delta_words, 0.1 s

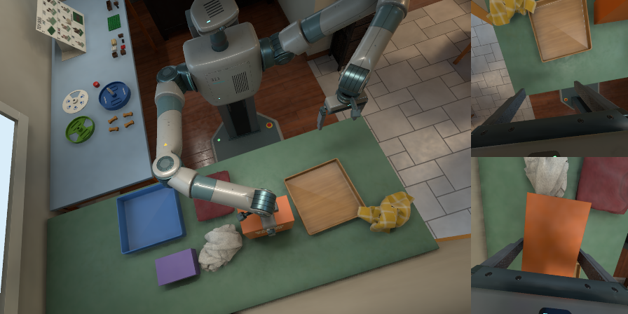R -43 1058 174, 0 100 0, -23 0 97, 128. L 253 948 518, 0 100 0, -97 0 -24, 128. Base. Camera 1244, -15 91 38, 99 16 0

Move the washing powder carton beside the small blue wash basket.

R right 0 tipaway 0 close 40 L right 0 B500500500
